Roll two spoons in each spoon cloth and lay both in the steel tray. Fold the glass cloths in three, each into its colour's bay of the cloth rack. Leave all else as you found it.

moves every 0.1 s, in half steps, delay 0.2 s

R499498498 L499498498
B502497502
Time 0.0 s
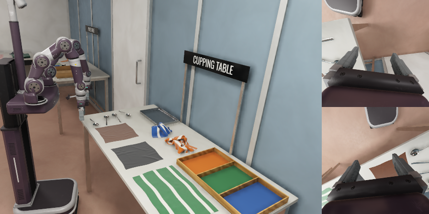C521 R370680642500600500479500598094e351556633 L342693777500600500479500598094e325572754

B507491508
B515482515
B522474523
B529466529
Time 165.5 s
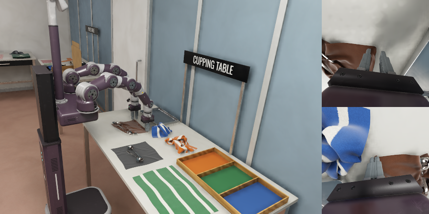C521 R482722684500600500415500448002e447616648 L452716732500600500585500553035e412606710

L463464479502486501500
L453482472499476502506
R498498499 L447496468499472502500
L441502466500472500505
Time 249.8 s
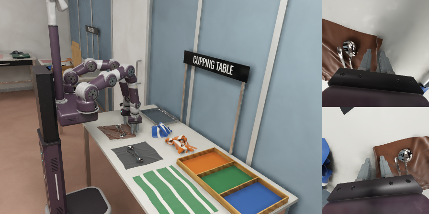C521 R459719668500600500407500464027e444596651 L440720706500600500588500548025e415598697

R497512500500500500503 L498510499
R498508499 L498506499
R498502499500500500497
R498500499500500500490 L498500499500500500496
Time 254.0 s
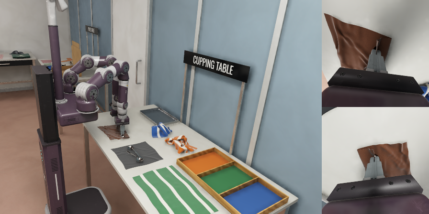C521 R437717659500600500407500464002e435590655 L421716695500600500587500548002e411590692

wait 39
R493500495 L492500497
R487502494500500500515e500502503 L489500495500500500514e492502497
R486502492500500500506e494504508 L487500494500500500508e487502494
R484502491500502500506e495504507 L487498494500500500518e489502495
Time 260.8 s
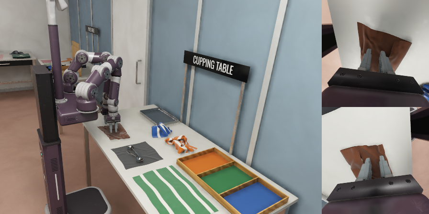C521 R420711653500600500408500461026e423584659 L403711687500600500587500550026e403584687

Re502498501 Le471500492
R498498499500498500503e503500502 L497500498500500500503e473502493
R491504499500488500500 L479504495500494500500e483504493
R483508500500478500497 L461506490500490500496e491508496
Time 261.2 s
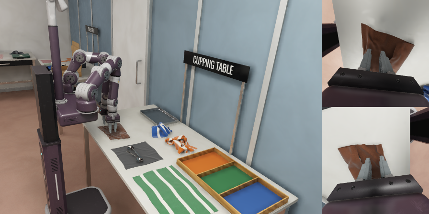C521 R420711653500600500409500459028e423584659 L402711687500600500586500550028e398584686

R482514502500482500500 L461514490501492498500
R486520502500490500500 L470522491500496500500
R491520499 L483522496
R496516499 L493516500500498500500
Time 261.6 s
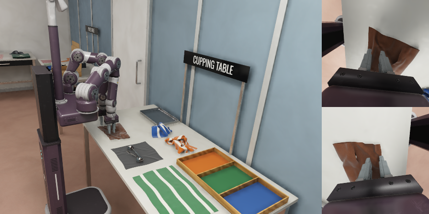C521 R417715653500600499415500448025e420588662 L394715685500600500583500555024e397588685

L496508499
hold
hold
R500500497
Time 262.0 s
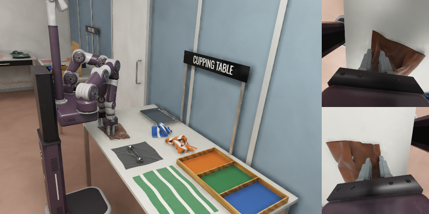C521 R416717654500600500415499447025e419590663 L393717685500600500583500556024e398590686

R500500497500500500503 L500500497500500500503
R497506498 L500506497
R495514497 L500512497500500500495
R496516495501500498495 L500514497
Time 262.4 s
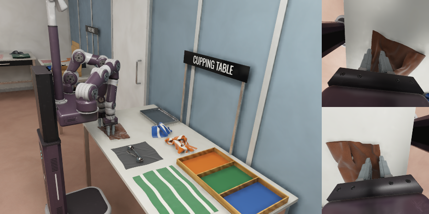C521 R416717654500600500415499447028e419591663 L393717685500600500583500556027e398591686

R498516496 L502514497
R498516496 L501514496
R496516495 L501514496
R498498499500500500500 L498498499500500500500
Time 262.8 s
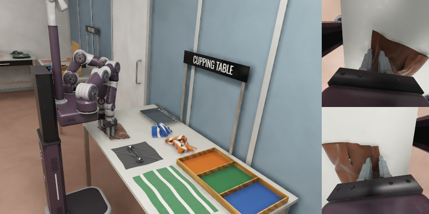C521 R416721653500600500415500448023e419595664 L393721685500600499583501556022e399594686

hold
hold
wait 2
R501498491 L496498502501502498500
R503498485 L493496507
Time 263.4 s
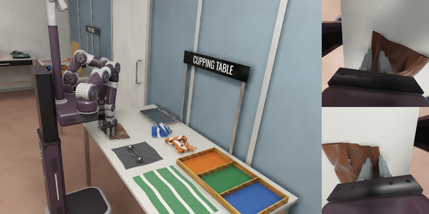C521 R416721653500600500415500448023e419595664 L393721685499600499582501557022e399594686

R503498485 L490496510
R503500485 L492500511502502501500
R504506488 L494506508
R502512490 L495510504
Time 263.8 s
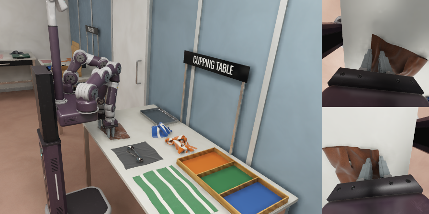C521 R417721650500600500415500448023e422595663 L392721687500600500583500555022e398594689

R502510494 L497510500
R500508497 L498508499
hold
hold
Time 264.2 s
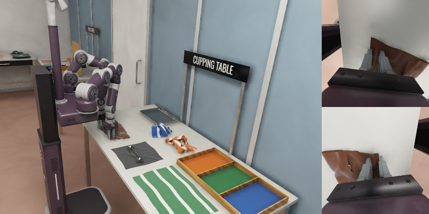C521 R417723649500600500415500448022e423598663 L391723688500600500583500555022e399596690

L501502498
hold
hold
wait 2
R500506500500500503493 L500502500501500498493
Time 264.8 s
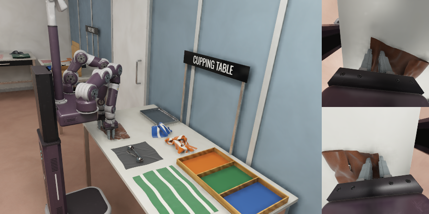C521 R417723649501600500415501448023e423598663 L391723688500600500583500555022e399596690

R503506500500500503490 L502502501501500498490
R504506501500500500500 L503502502
R503506500500500500496 L505504503500500500496
R504506501 L505504503
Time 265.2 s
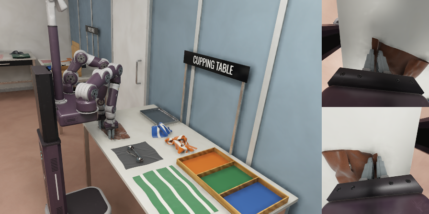C521 R418723649500600501415500448013e423598663 L392723688500600501583499555012e399596690

R504504501499500502497 L504504501500500500497
R504506501 L506504502
R504506501 L505504503500500500505
hold
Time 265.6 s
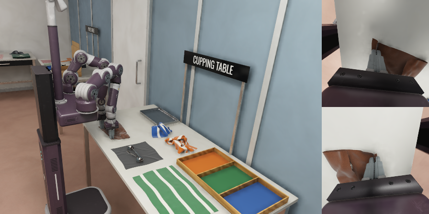C521 R419723650499600500415500448005e424597663 L392723688500600500584500555002e399596690

R502506501 L502504501500500500495
R502506501501500498490
hold
hold
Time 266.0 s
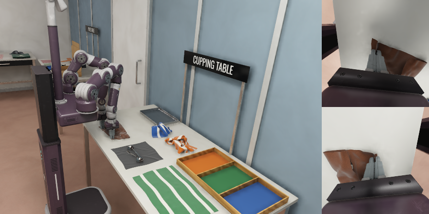C521 R419723650499600500415500448002e425597663 L393723689500600500584500555002e399596691

hold
hold
hold
R504498501 L506496502
R506492502 L512484504
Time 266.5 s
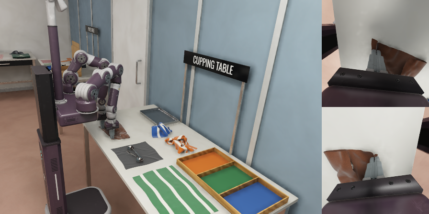C521 R419723650500600501415500448002e425597663 L393723689500600500584500555002e399596691

R508482503498502499500 L515470506
R510476502 L517462507500502500500
R512474501500502500500 L523460509
R515472503 L528464509500502500500
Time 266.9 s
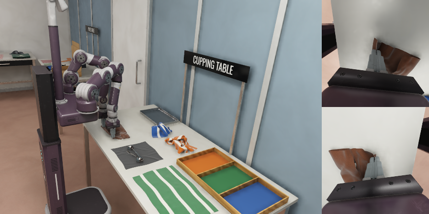C521 R421720651500600500414500448002e425593661 L397717691500600500584500554002e398590691

R518476505500502500500 L531468512
R520480507e504488491 L532470513500502500500e505474503
R521482508500502500500 L534474514
R525484510500502500500 L537478514500502500500
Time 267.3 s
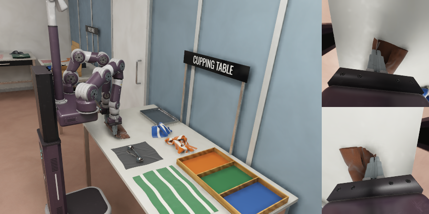C521 R425714652500600500414500450002e428588658 L404710694500600500585500553002e397583691

R526488508500502500500 L540482513
R526490508500502500500 L540486516500502500500
R525494510500502500500 L542494517500504500500
R525498510 L542502517
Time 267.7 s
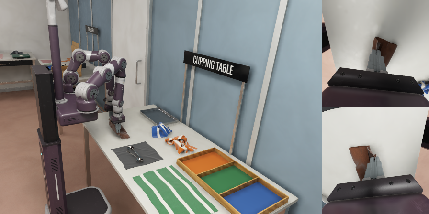C521 R431712654500600500413500451002e431584655 L412706697500600500585500552002e398581692

R523502509500502500500 L537508514501502498500
R519504508 L530510509
R517506507501502498500 L528514509
R520510509501502498500 L530522513501502498500
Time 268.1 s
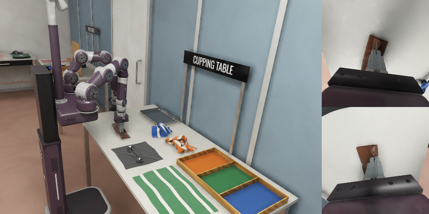C521 R436712657499600500412499452002e434585653 L421708701500600500586500551002e401584693

R523512509500502500500 L530528513
R525514510500502500500 L531532512501502498500
R521516508 L526532511500504500500
R515514506501502498500 L520528507
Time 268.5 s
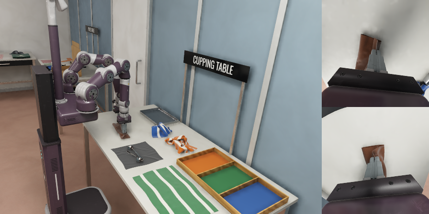C521 R441715659500600500411500453002e437588653 L428714704500600500587500549002e405591695

R511512505501504498500 L514522505
R507508505 L508516503501502498500
R503506502 L504510501
Re502508501 Le572482526
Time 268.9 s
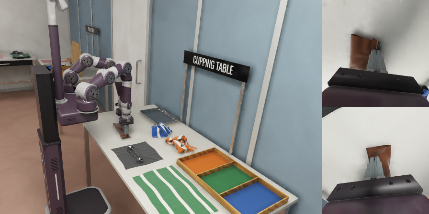C521 R444718661500600500411500455002e439591653 L431720705500600500588500548002e407597696

hold
Re500498500 Le543488515
hold
hold
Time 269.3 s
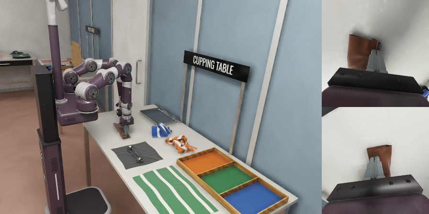C521 R445719661500600500411500455002e439592653 L432720705500600500588500548002e416595699

hold
hold
hold
R498500499500500500514 L498500499500500500514
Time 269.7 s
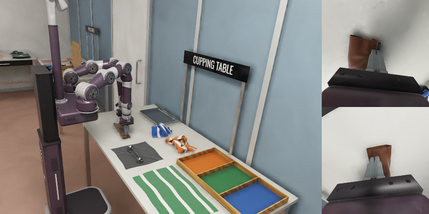C521 R444718661500600500411500455002e439592653 L432720705500600500588500548002e416595699

R498498499500500500512 L498498499500500500512
hold
hold
hold
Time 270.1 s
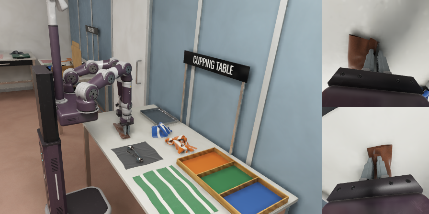C521 R445718661500600500411500455014e439592653 L432720705500600500588500548014e416595699

R500496500 L500496500
R502492501500500500505 L502494501500500500505
R501486498 L502486501
R501478496500500500517 L497476500500500500514
R500476490500502500500 L492468501500502500500
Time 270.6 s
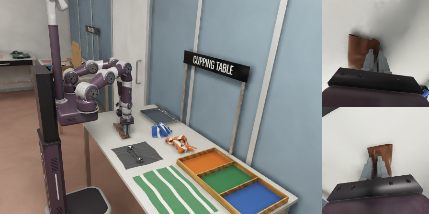C521 R445717661500600500411500455019e439590653 L432719706500600500588500548019e415594699

R497478483500504500526 L485468504500504500529
R496486478500506500500 L475478507500506500500
R494494477500506500517 L470490508500510500519
R493500478500506500500 L471496509500510500500
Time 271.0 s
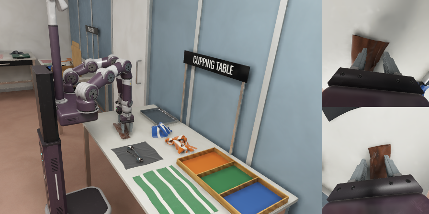C521 R445713659500600500410500457062e439586651 L430713707500600500589500546062e413588700

R494500481500506500509 L474498506500508500510
R494500484 L479498502502506501500
R496500488500502500500 L484498501502504501500
L492498501500502500500
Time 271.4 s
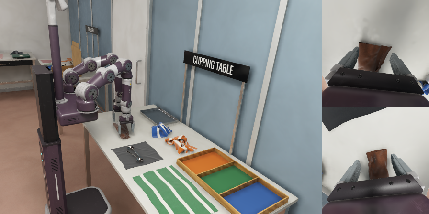C521 R444713654500600500408500461088e440586649 L424713708500600500592500540090e411587702

hold
R498498499
hold
hold
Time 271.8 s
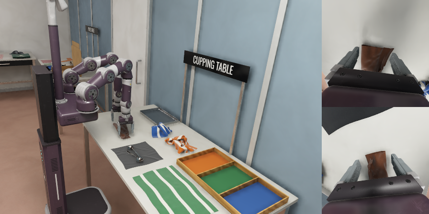C521 R444713653500600500408500462088e441586649 L422713709500600500592500538090e411586703

R500502497500500500503 L495502497500498500497
R501508496500500500496 L493508495500498500492
R501514496500498500500 L491512496500496500500
R502518494 L487516494500494500496
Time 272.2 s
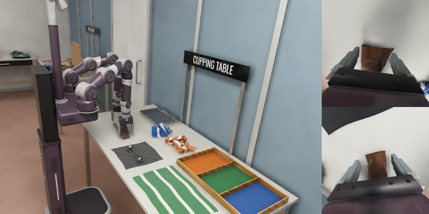C521 R444713653500600500408500462091e441587649 L422713708500600500592500539082e411587703

R500520493 L487518494500494500500
R501520496500498500500 L489520495
R501520496 L492520497500498500500
R499518494501500498503 L497520498
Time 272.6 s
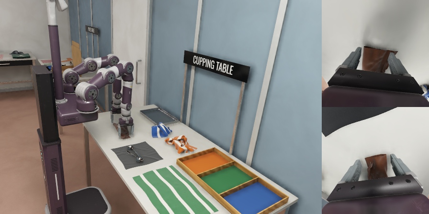C521 R444718652500600500408500461084e443591650 L420717707500600500591500542078e412591704

R500516497 L498518499
R498512499500500500495 L498514499
R498508499 L498510499
R498506499 L497506500
